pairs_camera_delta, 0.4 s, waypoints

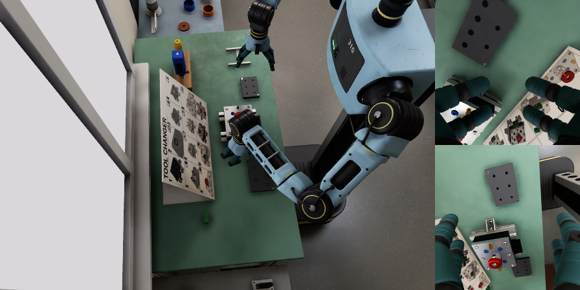R 144 -311 1317, 0 53 85, 99 11 -7, 112, tips 19 -66 131, 19 66 131, -19 66 131, -19 -66 131. L 81 36 1211, 2 44 90, -78 57 -26, 34, tips 19 25 110, 19 -25 109, -19 -25 110, -19 25 109. Base. Camera 2106, -2 -41 -91

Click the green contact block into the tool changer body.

R: position x=+0 y=+0 z=+0 rotation rx=+0.1 ry=+0.0 rz=+0.0 thumb thumb_x=+0 thumb_y=+0 thumb_z=+0 index index_x=+0 index_y=+0 index_z=+0 middle middle_x=+0 middle_y=+0 middle_z=+0 ring ring_x=+0 ring_y=+0 ring_z=+0 | L: position x=-29 y=+108 z=-35 rotation rx=+0.6 ry=-11.9 rz=-25.3 thumb thumb_x=+0 thumb_y=+1 thumb_z=-1 index index_x=+0 index_y=+0 index_z=+0 middle middle_x=+0 middle_y=+0 middle_z=+0 ring ring_x=+0 ring_y=+1 ring_z=+0 | base forward=+0 left=+0 turn_left=+0.0
